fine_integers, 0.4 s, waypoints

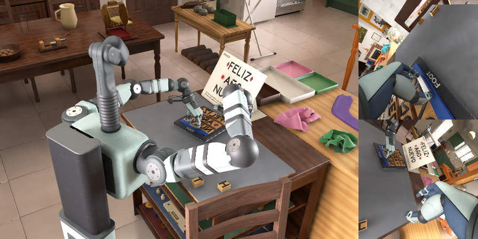R 436 -296 277, 0 0 -100, 97 26 0, 28, tips 12 11 104, 12 68 105, 5 37 63, -8 34 56. L 612 40 50, 0 1 -100, 14 99 1, 30, tips 13 -10 105, 13 -67 105, 6 -38 53, -8 -36 46. Base. Camera -661 -837 1108, 66 50 -55, 61 -79 0
43626,-29628,27674,19081,24949,32,2823,1218,1133,10430,1225,6767,10532,474,3665,6256,-814,3355,5554,61185,3977,5028,2191,31323,147,3006,1306,-1010,10452,1297,-6737,10511,550,-3816,5282,-834,-3597,4642,0,0,0

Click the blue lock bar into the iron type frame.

43634,-29678,27654,19098,24934,48,2798,1217,1116,10430,1226,6765,10514,521,3668,6224,-816,3366,5503,61167,4073,4677,2187,31360,-45,1457,1370,-2534,10251,1388,-5369,10320,551,-3824,5284,-832,-3600,4635,8,-1,1
